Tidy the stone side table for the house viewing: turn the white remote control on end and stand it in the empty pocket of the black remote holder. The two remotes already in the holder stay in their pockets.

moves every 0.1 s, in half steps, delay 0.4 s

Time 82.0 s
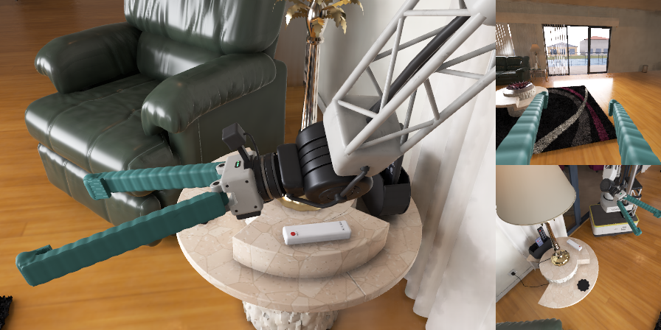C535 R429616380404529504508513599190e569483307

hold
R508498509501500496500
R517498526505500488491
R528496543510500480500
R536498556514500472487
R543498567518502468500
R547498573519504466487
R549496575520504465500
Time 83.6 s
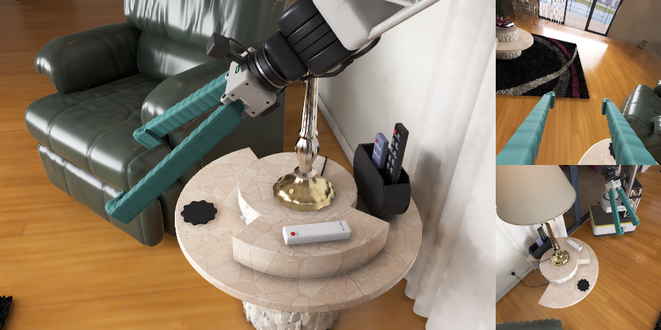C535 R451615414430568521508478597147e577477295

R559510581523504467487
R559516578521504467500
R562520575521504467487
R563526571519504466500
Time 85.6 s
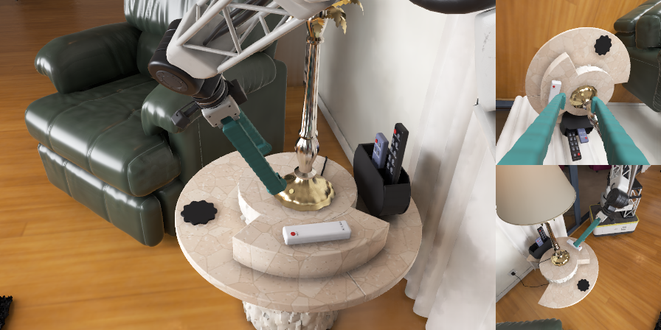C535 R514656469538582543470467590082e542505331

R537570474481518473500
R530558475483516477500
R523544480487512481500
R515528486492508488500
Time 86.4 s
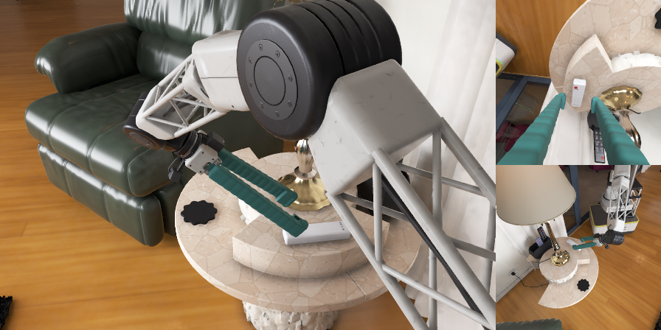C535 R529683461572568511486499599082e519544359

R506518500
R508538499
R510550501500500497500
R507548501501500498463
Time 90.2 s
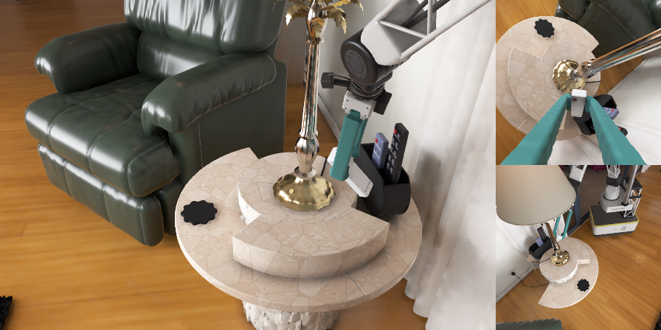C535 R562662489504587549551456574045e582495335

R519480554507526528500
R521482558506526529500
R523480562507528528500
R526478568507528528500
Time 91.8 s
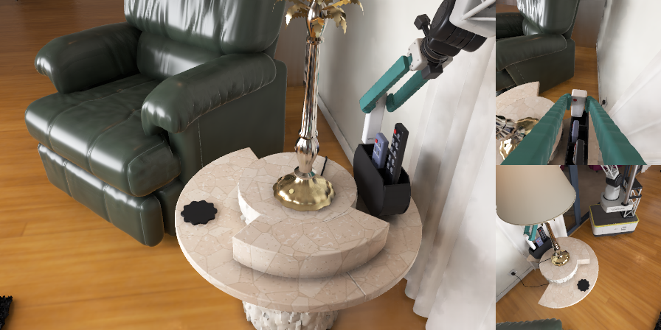C535 R594647539490575565599502513045e606508356

hold
R497518500
R494538500
R493558499
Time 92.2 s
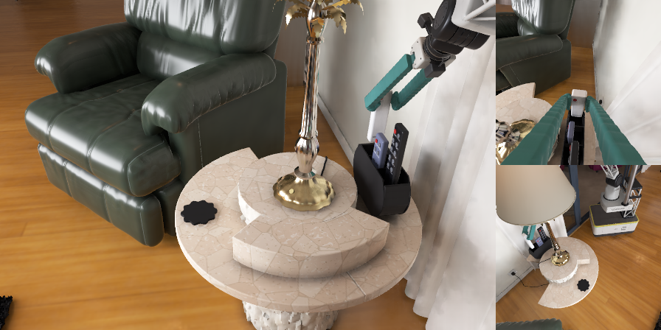C535 R597647540492575566599501512045e606508356

R497564497
R498574499
R500576500
R501568498
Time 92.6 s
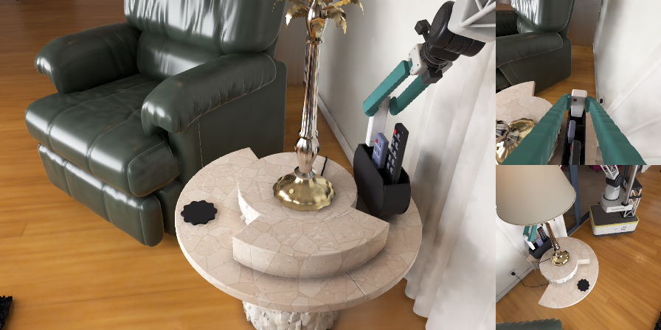C535 R596653540492575566599501512045e606510358

R501552498
R501540498
R501528498
R501512498
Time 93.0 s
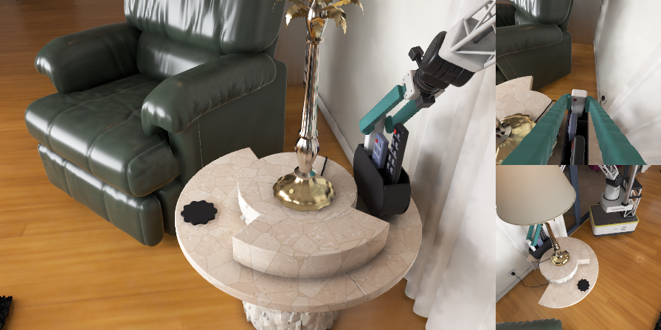C535 R596668540492575566599501512045e606515363

hold
hold
R500500500500500500519
hold
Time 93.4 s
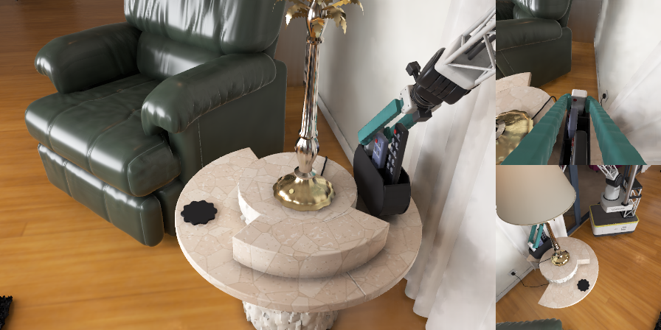C535 R596676540492575566599501512045e606519367

hold
hold
hold
hold
hold
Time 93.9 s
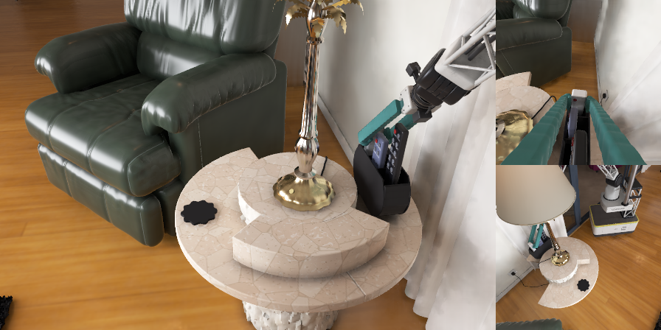C535 R596676540492575566599501512045e606519367

hold
R500494500
R500476497
R500452494
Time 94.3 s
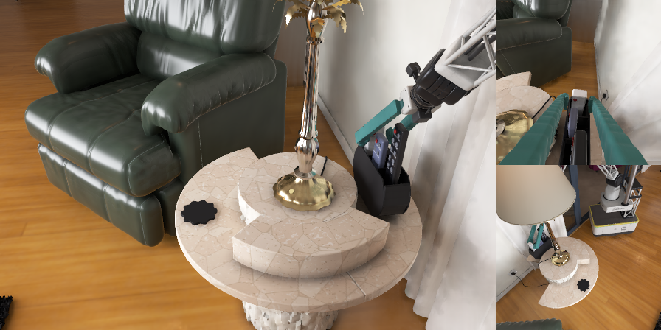C535 R596676540492575566599501512064e606519368

R501424487
R504410477
R506402460
R508406443
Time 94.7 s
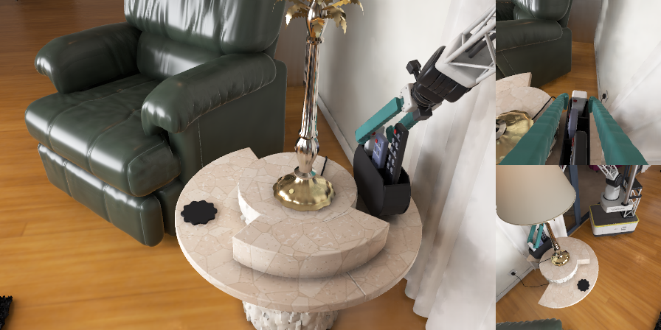C535 R596673540492575566599501512064e606518367

R508418433
R509436429
R507456437
R507470450
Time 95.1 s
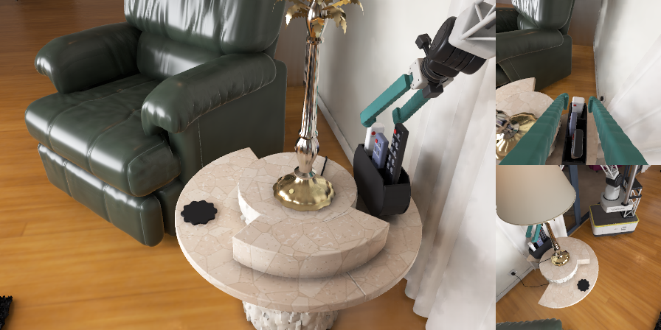C535 R596654533492574566599501512064e606509356

R504488471
hold
R500502500
hold
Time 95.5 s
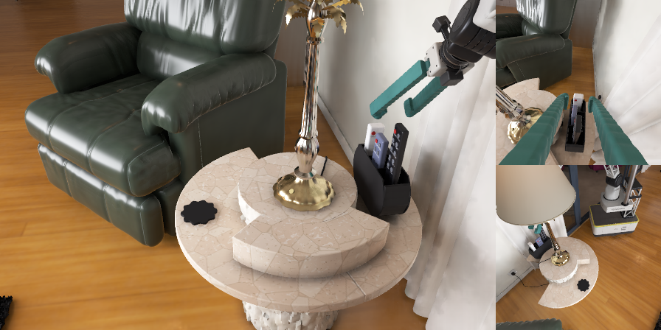C535 R598642520492574567599501511064e607497341

hold
hold
hold
hold
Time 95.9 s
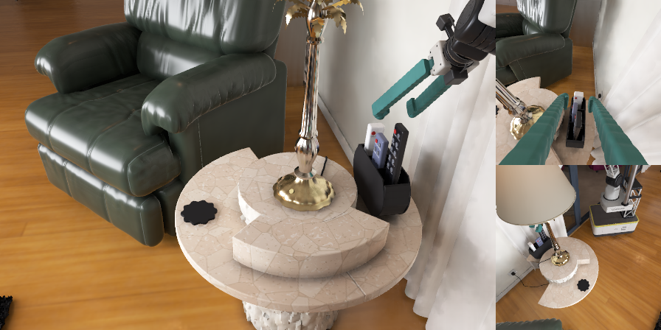C535 R598641518492575566599501512064e607495338

hold
hold
hold
hold
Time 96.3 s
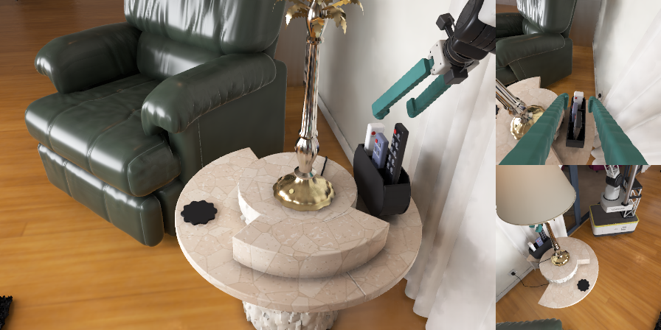C535 R598641517492575566599501512064e607495338

hold
hold
hold
hold
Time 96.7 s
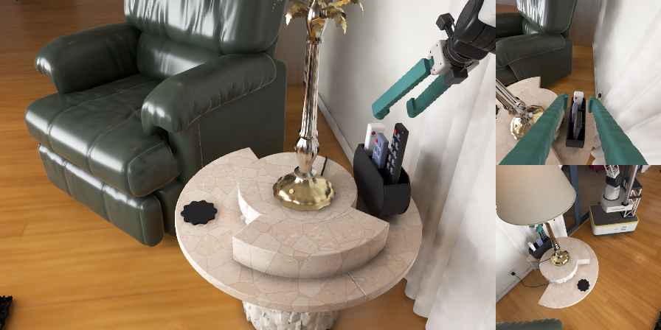C535 R598641517492575566599501512064e607495338

done
